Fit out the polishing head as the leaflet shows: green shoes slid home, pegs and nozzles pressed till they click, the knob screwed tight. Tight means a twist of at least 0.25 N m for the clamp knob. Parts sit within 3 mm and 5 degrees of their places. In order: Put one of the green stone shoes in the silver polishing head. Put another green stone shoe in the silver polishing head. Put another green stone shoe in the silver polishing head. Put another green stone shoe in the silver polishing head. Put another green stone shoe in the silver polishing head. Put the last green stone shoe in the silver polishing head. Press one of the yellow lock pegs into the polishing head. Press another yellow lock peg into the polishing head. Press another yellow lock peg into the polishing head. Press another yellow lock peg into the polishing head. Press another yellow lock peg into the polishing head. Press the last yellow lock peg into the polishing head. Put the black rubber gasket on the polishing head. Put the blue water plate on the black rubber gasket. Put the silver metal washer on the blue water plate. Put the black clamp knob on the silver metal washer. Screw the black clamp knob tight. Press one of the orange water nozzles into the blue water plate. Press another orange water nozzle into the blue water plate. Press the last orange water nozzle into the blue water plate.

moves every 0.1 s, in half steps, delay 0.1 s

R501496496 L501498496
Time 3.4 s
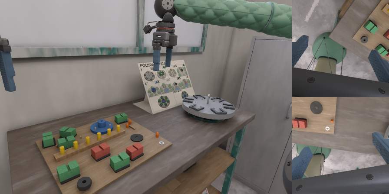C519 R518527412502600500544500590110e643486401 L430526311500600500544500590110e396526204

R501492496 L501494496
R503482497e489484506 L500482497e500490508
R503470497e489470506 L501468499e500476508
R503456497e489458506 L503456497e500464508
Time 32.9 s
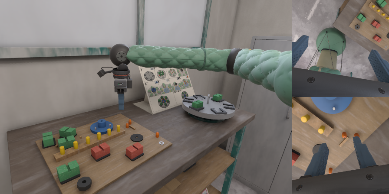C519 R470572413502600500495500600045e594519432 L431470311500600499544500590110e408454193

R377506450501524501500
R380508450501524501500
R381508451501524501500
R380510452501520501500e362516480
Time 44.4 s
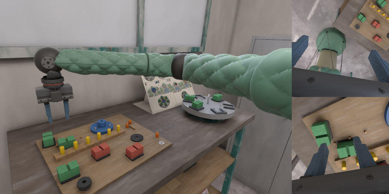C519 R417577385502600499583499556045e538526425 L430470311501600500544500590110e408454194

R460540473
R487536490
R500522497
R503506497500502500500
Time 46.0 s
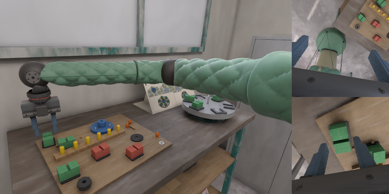C519 R412589382502600499584499555045e532532422 L430470311501600500544500590110e408454194

R500534500500502500474
R501520499
R501502499501500501500e489502495
hold
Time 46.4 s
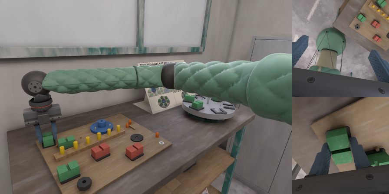C519 R412594382502600499584499554031e533534422 L430470311501600499544500590110e408454194

R501492496
R503480497
R507462501
R527446512
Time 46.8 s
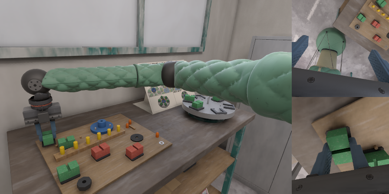C519 R413590383501600499584499554031e533532422 L430470311501600500544500590110e408454194

R552438524
R582448539500504500500e567480525
R605464549e596484530
R612474556499506499500e604486527
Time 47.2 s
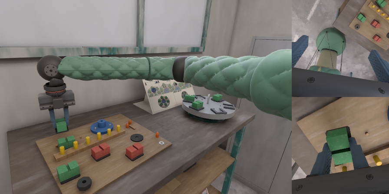C519 R429580391501600499585500553031e551527428 L431470311500600500544500590110e408454194

R612476559499508499500
R611476558499508499500
R605476555500508500500
R606476556501508499500
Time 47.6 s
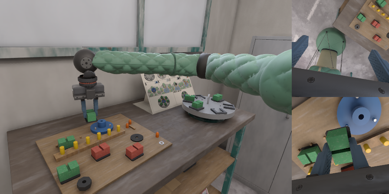C519 R453576404501600499588500547031e577524432 L431470311501600500544500590110e408454194

R605478555500508497500
R606478556499508499500e606482496
R611478561500508500500e609480490
R612476562500508500500e606482484
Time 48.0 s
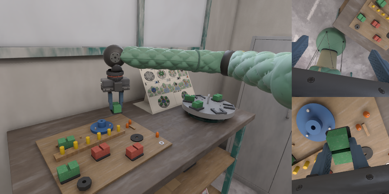C519 R477571418501600499591500542031e604519431 L431470311501600500544500590110e408454194

R608478558500508500500
R606478556501510499500
R608480552501508499500
R610478555500508500500
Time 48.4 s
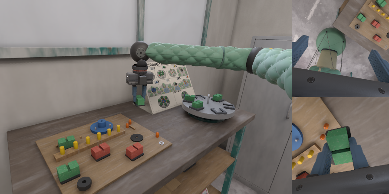C519 R501568431501600499593500536031e628516425 L431470311501600500544500590110e407454193

R608476555500508500500
R609478556500508497500
R615478559500508497500
R610476555500508500500e570492461
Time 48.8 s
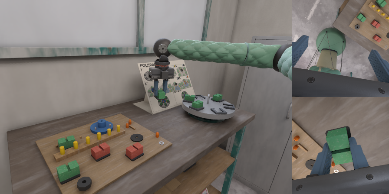C519 R526564444501600498595499530031e649511415 L431470311500600500544500590110e407454193

R610472555500510500500
R608474555500508500500
R611478558501508499500
R608480555501508499500e548496463
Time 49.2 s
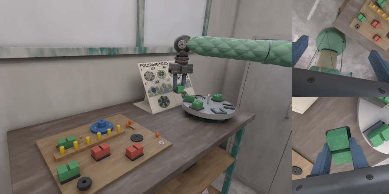C519 R550559457501600498597500524031e665509404 L431470311501600500544500590110e407455193

R608480552500508500500
R610480555500508500500
R611482558501506499500
R599488552501504499500e525500477
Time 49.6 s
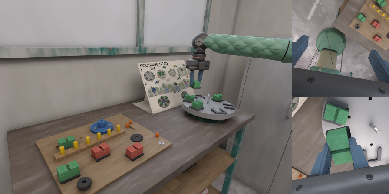C519 R574556470501600498598500519031e676507395 L431470311500600500544500590110e407454193

R588500547501504499500
R560530532
R533560515
R514576505
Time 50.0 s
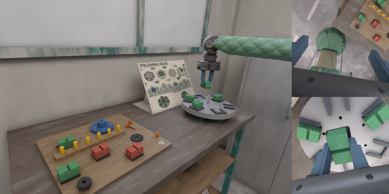C519 R588563477501600498599499517031e680507391 L431470311500600500544500590110e407455193

R506578500501500501500e490506510
R501562499e489508512
R501542496e489506512
R501518496e490504510
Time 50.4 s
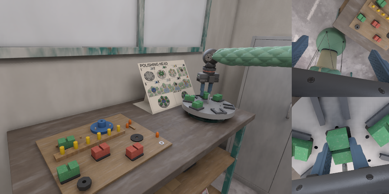C519 R589578478501600498599499517031e680507391 L431470311501600499544500590110e407455193

hold
hold
hold
hold
hold
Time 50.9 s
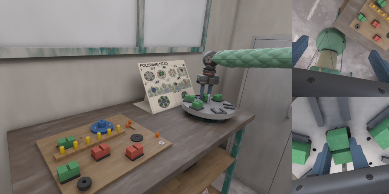C519 R588578478501600498599500517031e680508391 L431470311501600500544500590110e407455193

hold
R498494496
hold
hold
hold
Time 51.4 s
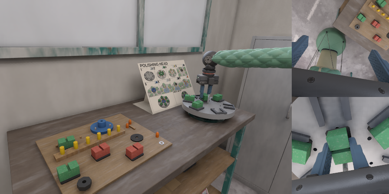C519 R588578478501600498599500517031e680508391 L431470311501600500544500590110e407455193

R500504497
R500512500
R499508504
R497500511
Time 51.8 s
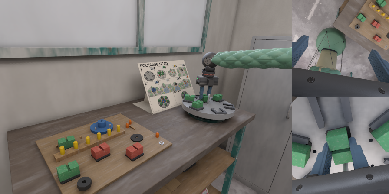C519 R588580478501600498599500517031e679508392 L431470311501600500544500590110e407455193

R494498524
R492498534
R494498538
R494498538
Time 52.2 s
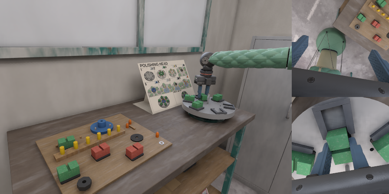C519 R587580485501600498599499517031e675508396 L431470311500600500544500590110e407455194

R495498531
R496498524
R498498517
R499498510
